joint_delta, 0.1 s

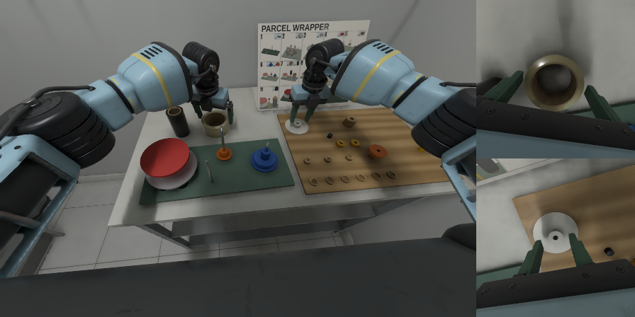R joints 116 32 -84 62 -96 91 -150, 651 -272 50, 0 0 -100, 1 -100 0, 46. L joints 117 5 -86 51 -99 82 -154, 675 41 55, 15 -6 -99, -34 -94 0, 110. Torso joints 353. Base. Head -5 54. Camera 205 -6 443, 58 -5 -81, -8 -100 0

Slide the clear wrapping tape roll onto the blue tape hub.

L495500498499498494500500 B500500500
